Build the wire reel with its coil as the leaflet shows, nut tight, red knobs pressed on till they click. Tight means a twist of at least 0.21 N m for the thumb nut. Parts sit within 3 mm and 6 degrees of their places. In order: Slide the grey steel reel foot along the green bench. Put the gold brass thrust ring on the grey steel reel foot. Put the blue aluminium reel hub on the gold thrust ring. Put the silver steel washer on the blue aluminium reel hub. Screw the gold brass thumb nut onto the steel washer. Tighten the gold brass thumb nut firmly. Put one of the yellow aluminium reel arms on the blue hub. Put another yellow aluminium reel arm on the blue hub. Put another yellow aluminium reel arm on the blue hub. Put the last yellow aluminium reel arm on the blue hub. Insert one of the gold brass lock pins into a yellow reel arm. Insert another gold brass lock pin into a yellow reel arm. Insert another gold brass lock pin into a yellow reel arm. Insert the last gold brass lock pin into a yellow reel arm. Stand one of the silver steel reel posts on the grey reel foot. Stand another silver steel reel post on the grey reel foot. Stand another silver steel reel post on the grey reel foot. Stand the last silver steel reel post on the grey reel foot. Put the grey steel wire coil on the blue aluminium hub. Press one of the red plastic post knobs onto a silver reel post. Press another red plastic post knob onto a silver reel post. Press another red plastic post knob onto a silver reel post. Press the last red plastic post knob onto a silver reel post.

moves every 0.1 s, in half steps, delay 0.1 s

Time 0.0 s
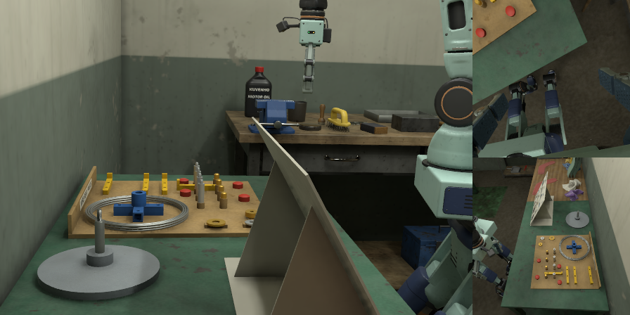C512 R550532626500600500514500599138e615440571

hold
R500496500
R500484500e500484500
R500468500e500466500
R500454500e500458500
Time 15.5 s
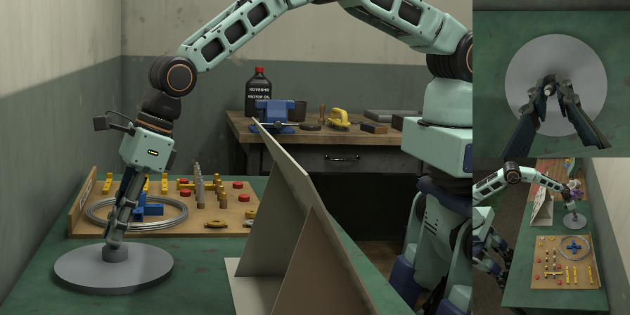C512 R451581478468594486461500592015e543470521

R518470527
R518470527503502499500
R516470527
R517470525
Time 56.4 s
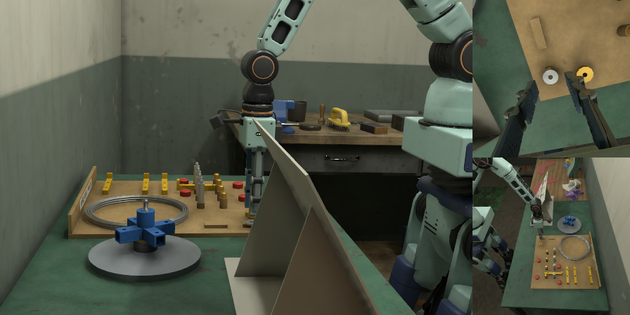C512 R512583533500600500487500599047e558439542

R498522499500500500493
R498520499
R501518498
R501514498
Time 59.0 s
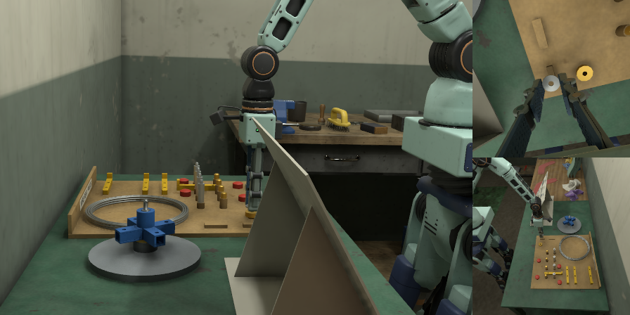C512 R511580533500600500487500599027e560438542

R472462482
R463470479
R456476474
R452480473
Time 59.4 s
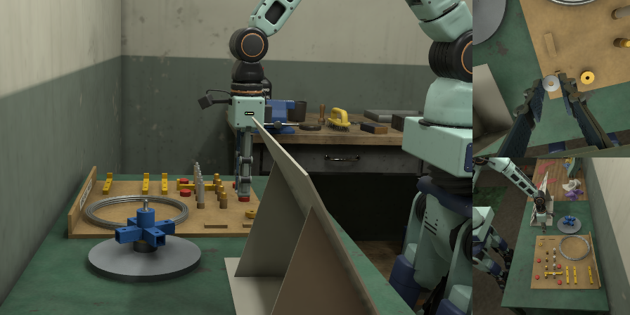C512 R505572529500600500487500599027e562436541

R450480472
R452480473
R452480473
R451480470
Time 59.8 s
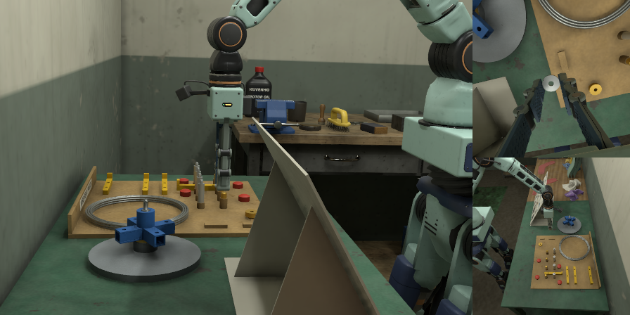C512 R494567523500600500487500599027e559439539

R453482471
R453482469
R455484464
R459488460
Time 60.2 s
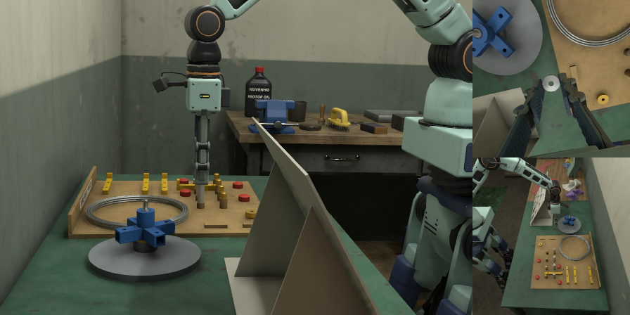C512 R484563516500600500487500599027e555444536

R462492455
R463496453
R464496452
R464496450
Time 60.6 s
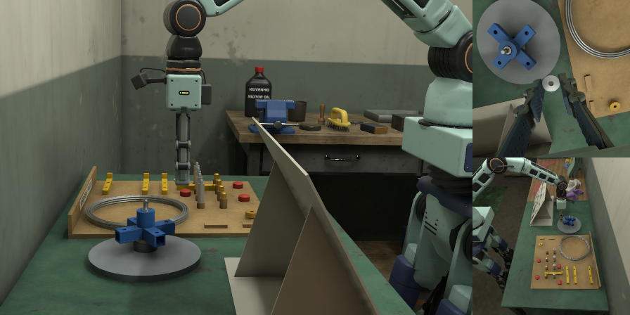C512 R476561506500600500488500599027e551450531

R466496450
R467498455
R469500460
R471504467
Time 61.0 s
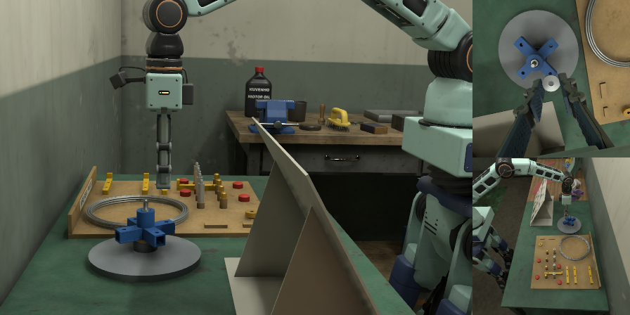C512 R468561496500600500487500599027e546460526

R475508474
R481510481
R487512487
R490510492
